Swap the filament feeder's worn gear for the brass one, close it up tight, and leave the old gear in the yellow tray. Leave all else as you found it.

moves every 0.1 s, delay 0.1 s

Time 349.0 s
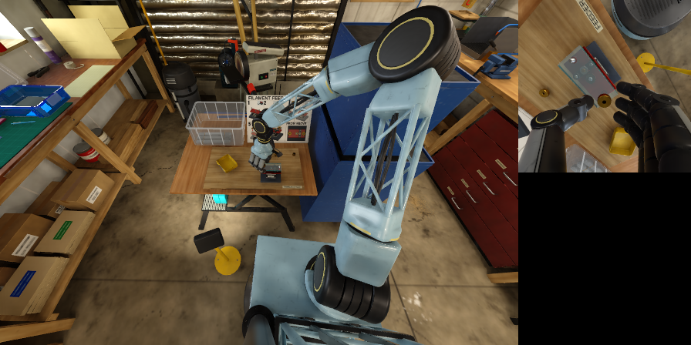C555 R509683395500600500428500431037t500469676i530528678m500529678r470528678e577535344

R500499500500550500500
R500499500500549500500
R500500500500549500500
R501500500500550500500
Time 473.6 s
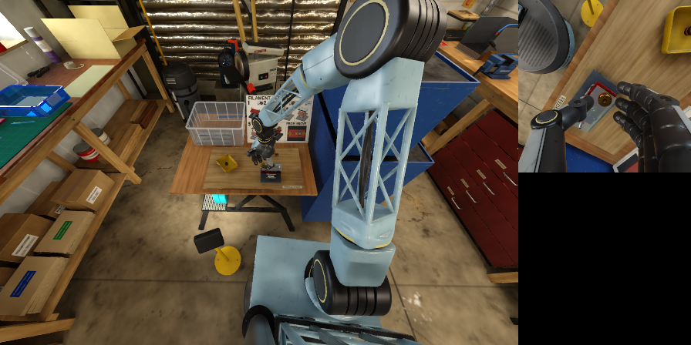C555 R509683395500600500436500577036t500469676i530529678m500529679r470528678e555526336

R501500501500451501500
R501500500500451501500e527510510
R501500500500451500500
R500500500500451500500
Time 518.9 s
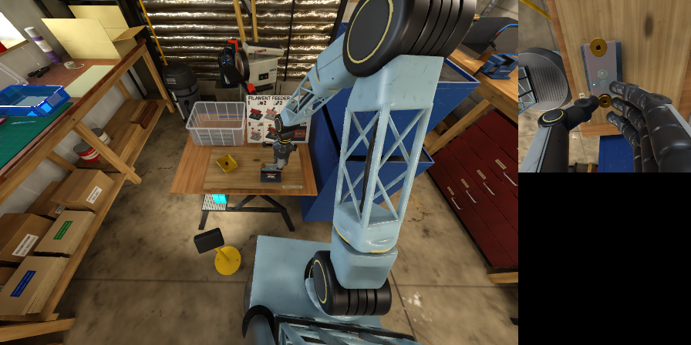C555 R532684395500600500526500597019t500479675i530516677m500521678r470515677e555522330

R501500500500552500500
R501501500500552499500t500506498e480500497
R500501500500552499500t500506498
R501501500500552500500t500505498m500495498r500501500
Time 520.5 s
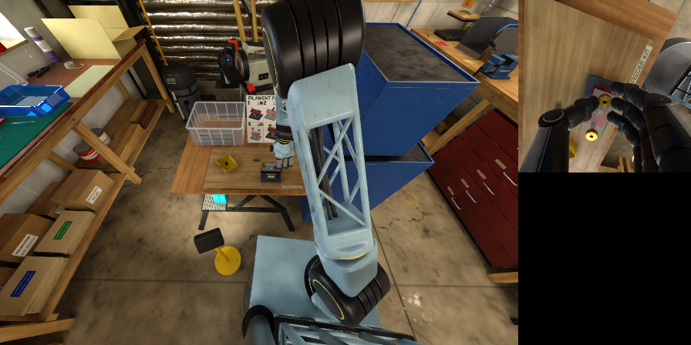C555 R531684395500600500527500404019t500479676i530517677m500521678r470516677e521524324

Rt500502499m500498499
Rt500501500i500499500m500500501r500499500
Rt500499500i500500499m500501500r500499500
Ri500501500r500501500
Rt500499500i500502500m500501500r500502500
Rt500499500m500502500r500503500
Rt500495500i500506501m500505500r500506500
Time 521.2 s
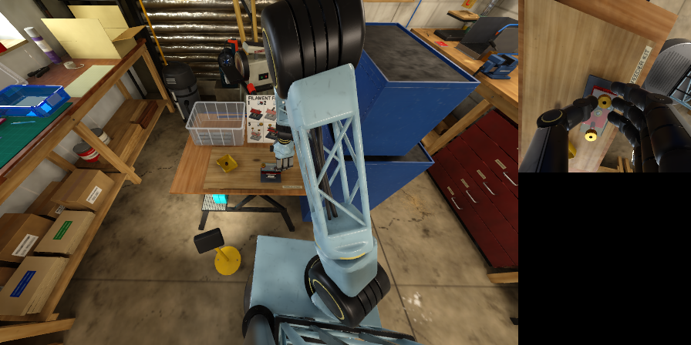C555 R532684395500600500527500404023t500476676i530518677m500523679r470517677e521524324

Rt500491500i500509501m500507500r500510501
Ri500508501m500505500
Rt500496500i500506501m500502500
Ri500503500r500503500
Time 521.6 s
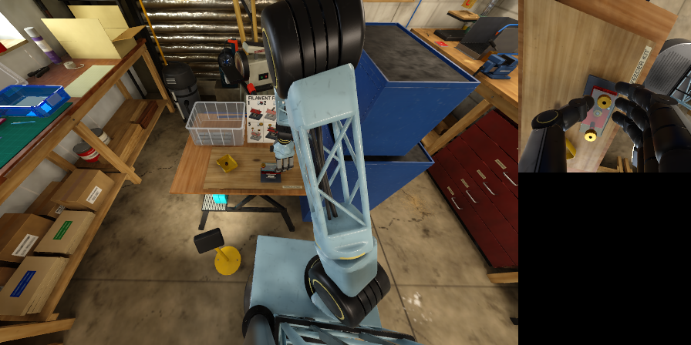C555 R532684395500600500527500404037t500469676i530526678m500529679r470526678e521524324

Rt500501500
R500499500
R500497500
R500497500500489500500
R500498500500468500500
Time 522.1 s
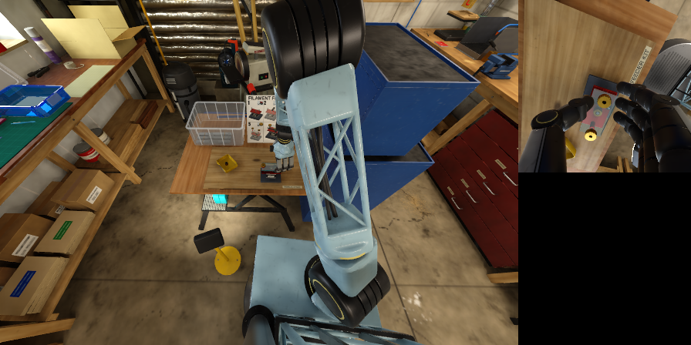C555 R532683395500600500527500404037t500469676i530528678m500529679r470528678e521524323

R500500500500453500500
R501500500500448500500e527495505
R500500500500448500500
R501499500500449501500
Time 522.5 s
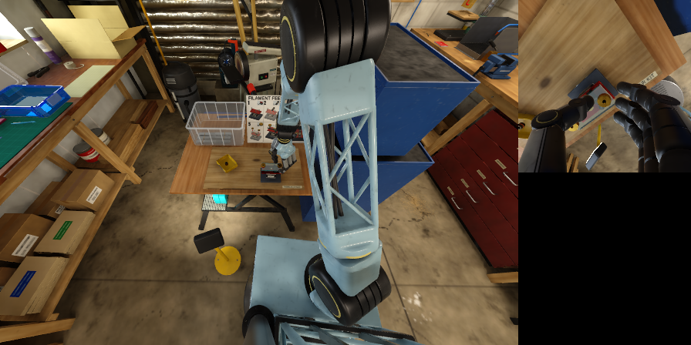C555 R532683395500600500577500437036t500469676i530528678m500529679r470528678e529522325

R500499500499449501500
R500500500500448500500
R500500500500448500500
R500500499500449500500
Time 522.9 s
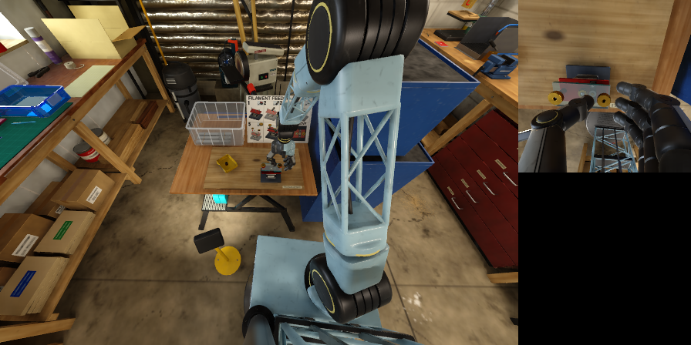C555 R532683395500600500600500509036t500469676i530528678m500529679r470528678e539521326

R500500500500449501500
R500500500499448501500
R500500500500448500500
R500501500500449500500
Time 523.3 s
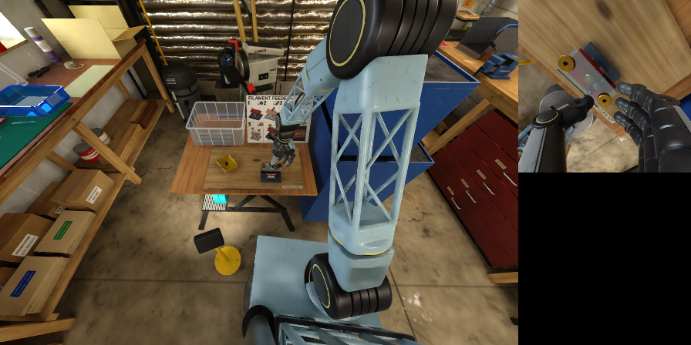C555 R532683395500600500565500576036t500469676i530528678m500529679r470528678e548521328

R500500499500449500500e527503505
R501500500499449501500
R502500500499448501500
R500500500500448500500
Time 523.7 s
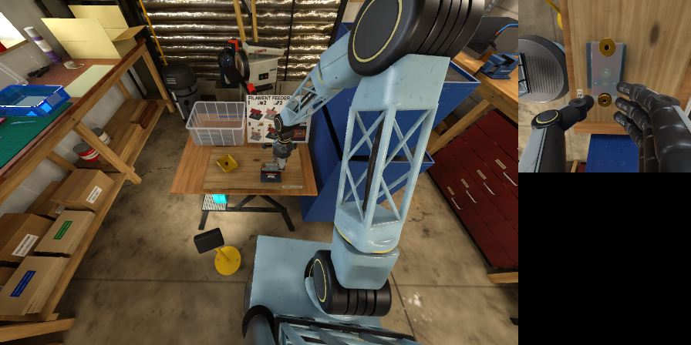C555 R532683395500600500493500600036t500469676i530528678m500529679r470528678e558522330

R499500500500449500500
R500500500500449500500
R501501501500449501500
R501500500500449501500
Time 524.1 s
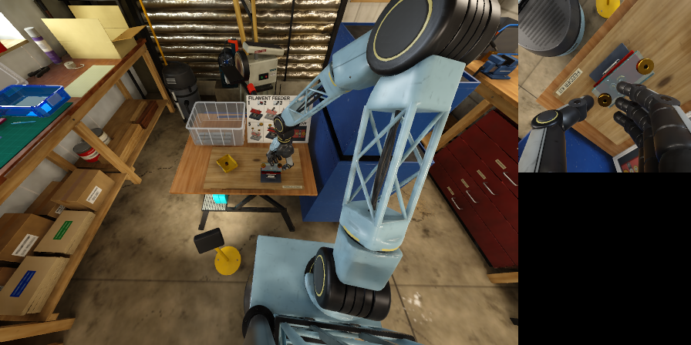C555 R532683395501600500425500566036t500469676i530528678m500529679r470528678e568524332

R500500500500450500500
R500500500500450500500
R500500500500451500500
R501500500500451500500
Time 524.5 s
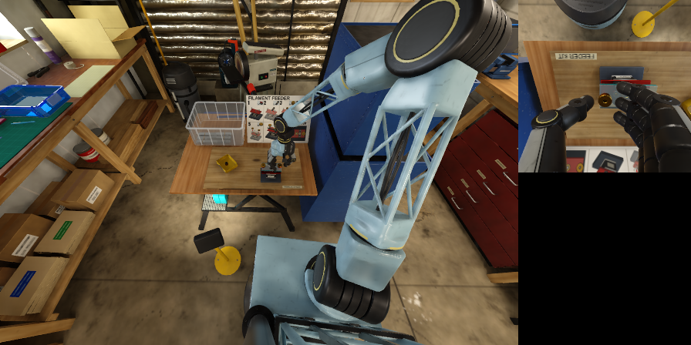C555 R532683395500600500400500496036t500469676i530528678m500529679r470528678e579527334

R500501500500451500500e528514507
R500501500500451500500
R501502500500451500500
R500502500500451500500t500502499m500498499
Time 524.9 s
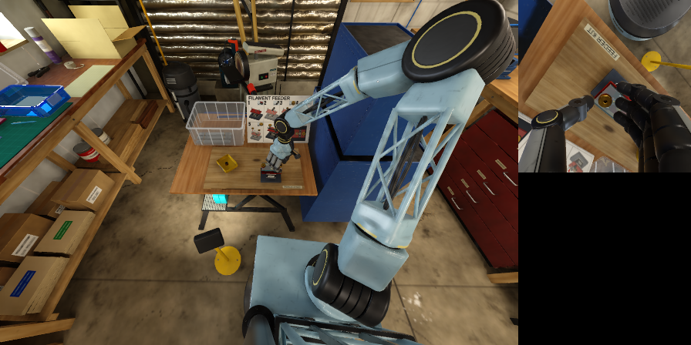C555 R532683395500600500423500437036t500469676i530528678m500529679r470528678e590532337

R499502500500465500500t500505499i500496500m500495499r500496500
Rt500506500i500495500m500494500
R499500500500498500500r500496500
Rt500504500i500495500m500495500r500496500
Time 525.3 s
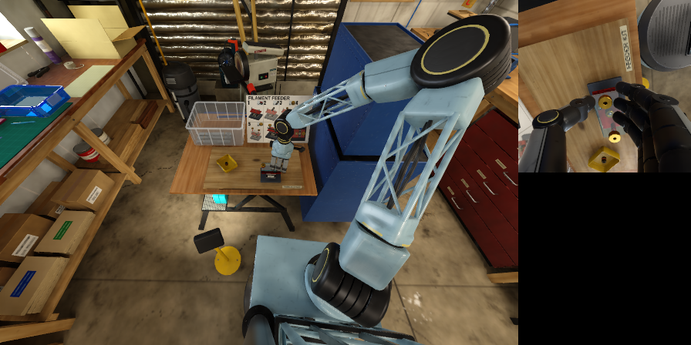C555 R532684395500600500471500404029t500473676i530526678m500525678r470526678e597537339

Rt500505500i500495500m500495500r500496500
Rm500499500r500496500
Rt500502499i500501500m500498499r500500499
Rt500506497i500499499m500495498r500498499
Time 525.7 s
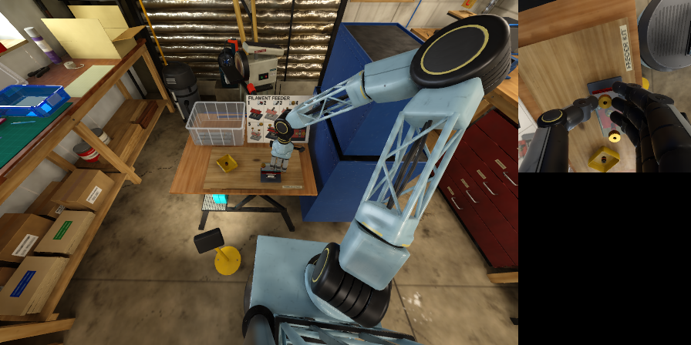C555 R532684395500600500471500404022t500477676i530520678m500523679r470521678e597537339

Rt500511495i500496498m500492497r500496498
Rt500512495i500495498m500491497
R500500499500514500500t500511496i500495499m500490497r500496499
R500500499500533500500
R499500499500545500500r500498500
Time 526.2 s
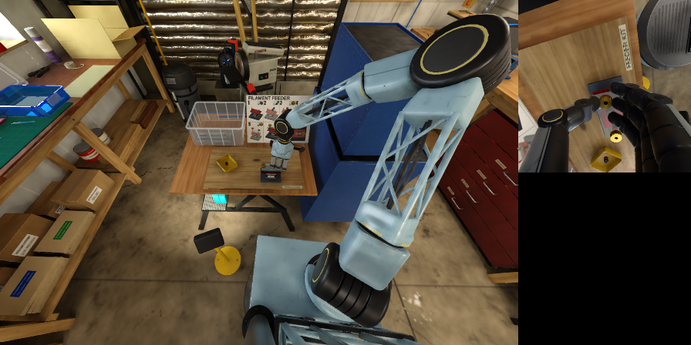C555 R532684395500600500464500407019t500480674i530516676m500522678r470517676e595536339

R500500499500549500500m500489497e478488495
R500500499500550500500t500510497i500499500r500499500
R500500499500550500500r500499500
R499500499500550500500m500488497
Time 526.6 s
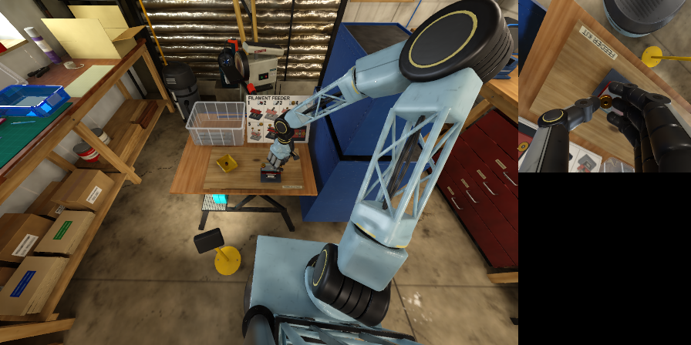C555 R532684395500600500412500452018t500481674i530514676m500523678r470515676e586531337

R499500500500550500500
R499500500500551500500t500508497m500489497
R499500501500552500500t500507498i500501501m500490497r500501501
R500499501500552500500t500506499i500502501
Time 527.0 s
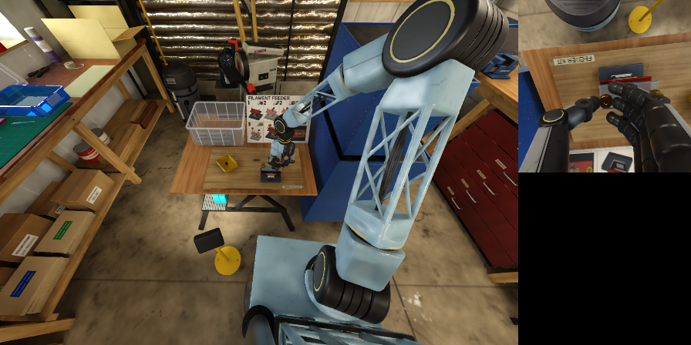C555 R532684395500600500401500516018t500481675i530514676m500522679r470515676e574526334

R500500501500552500500t500505499m500492498r500502501
R500500501500552500500t500504499i500502501m500493498
R500500501500552500500t500502499i500503500m500494498r500503500
R500501501500552500500t500501499i500503500
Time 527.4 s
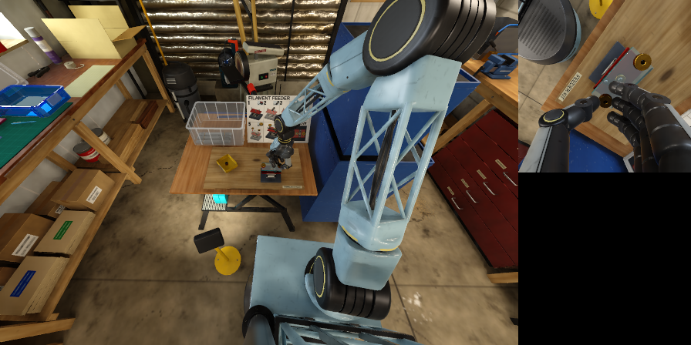C555 R532684395500600499441500581019t500480675i530515677m500522679r470516677e564523332

R501501501500551499500t500501500m500495499r500503501
R501500500500551499500t500504499m500494498r500501500e479497496
R501500500501552499500t500508498i500498500m500493498r500498500
R501501500501552500500t500512496i500496499m500491497r500496499
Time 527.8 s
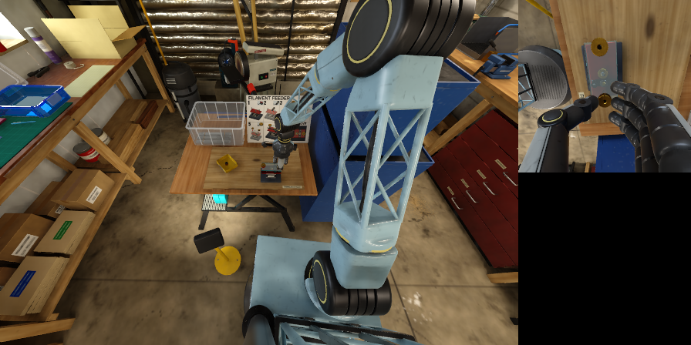C555 R532684395500600499524501597020t500478676i530518677m500521679r470519677e554522330

R499501501500552500500
R500501502500552500500t500510497
R500501502500552499500t500507497i500501500m500494498r500501500
R501501501500552499500t500505499i500502501
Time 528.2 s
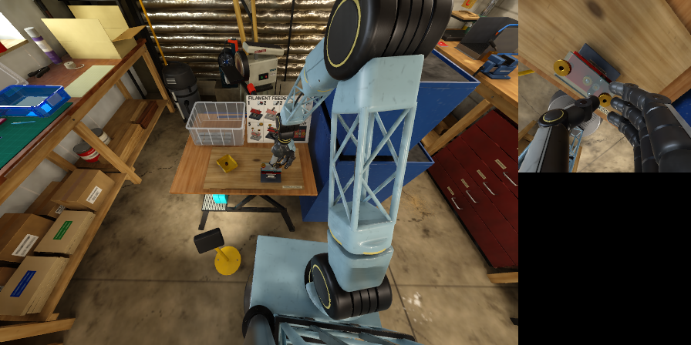C555 R532684395499600499585501552018t500479676i530515676m500520678r470516676e545521328

R501502500500551499500t500503499i500503501m500496499r500503501
R501502500500551499500m500495499
R501502500500552499500
R501502500500552499500e479503497
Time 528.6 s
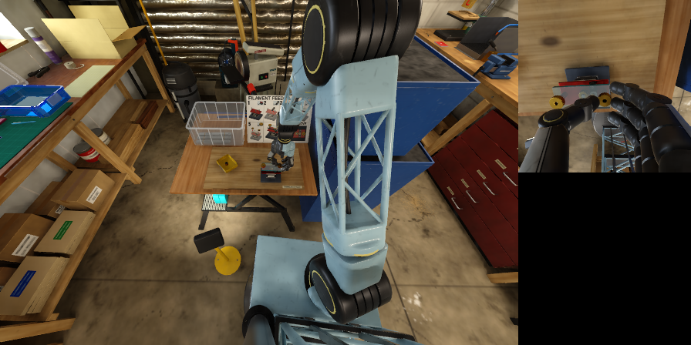C555 R531683395499600499598500478018t500479676i530517677m500520678r470518677e535521326

R501502499500552499500
R501502499500552499500
R500502499500550499500
R500502499500532500500
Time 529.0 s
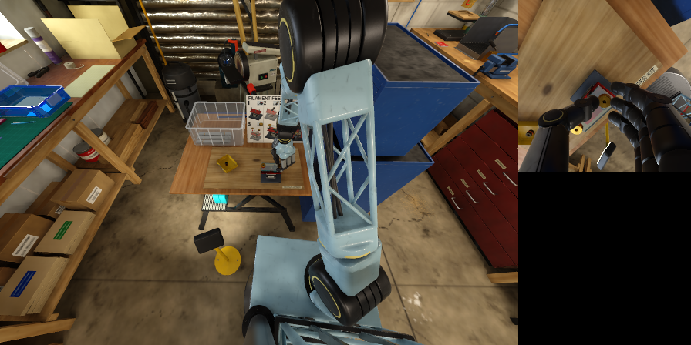C555 R532683395500600500554500416018t500479676i530518677m500520678r470519677e525523324

R500503500500512500500
R501502500
hold
Rt500503499m500496499
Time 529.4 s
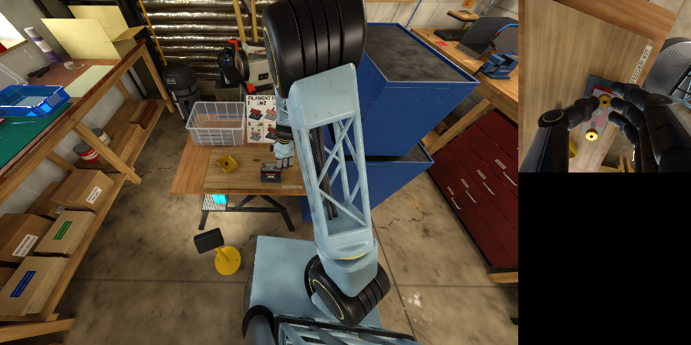C555 R532683395500600500526500404018t500479675i530518677m500521679r470519677e521524324

Rt500501500m500499500
Rt500499500m500501500
Ri500501500r500501500
Rt500499500i500502500m500501500r500502500
Rt500499500i500502500r500502500
Rt500497500i500503500m500503500r500503500
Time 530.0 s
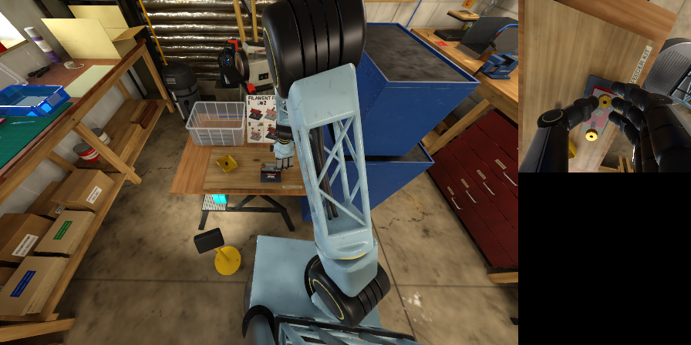C555 R532684395500600500527500404022t500478676i530519677m500523679r470520677e521524324

Rt500492500i500507500m500506499r500507500
Rt500490500i500508501
Rt500494500r500505501
Rr500503501
